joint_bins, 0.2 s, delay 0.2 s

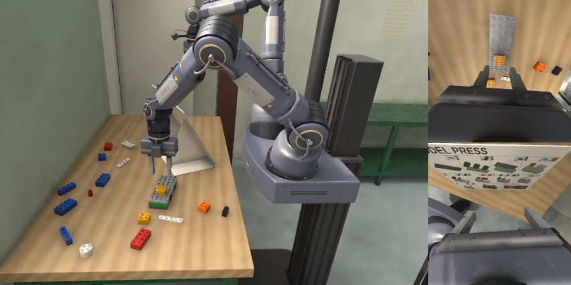R joints -37 1 -51 99 -19 75 -38, 367 -367 1161, 0 0 -100, 48 -88 1, 110. L joints -6 50 13 97 -41 47 -53, 475 80 919, 0 0 -100, -98 17 1, 44. Torso joints 591. Base. Camera 377 935 1439, -8 -90 -43, -100 7 4

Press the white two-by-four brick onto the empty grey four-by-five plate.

129 130 127 127 130 127 126 255 128 129 128 126 128 129 127 103 128 135 124 128
